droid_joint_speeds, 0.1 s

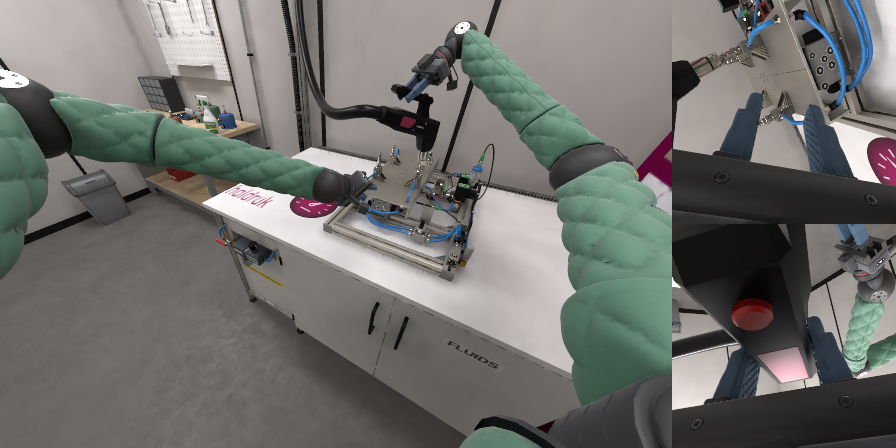R joints 89 51 -58 67 126 -102 -63, 876 -429 477, -6 75 -66, -100 -7 1, 39. L joints 107 14 -114 109 -157 29 -31, 736 -276 232, 48 -75 -45, 24 61 -76, 36. Torso joints 679. Camera 146 -22 601, 76 -19 -62, -24 -97 0

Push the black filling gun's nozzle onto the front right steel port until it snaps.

[0.07, -0.04, 0.03, -0.04, -0.01, -0.06, 0.06, 0.72, 0.00, 0.02, 0.01, 0.02, -0.01, 0.01, 0.00, 0.67, 0.000]
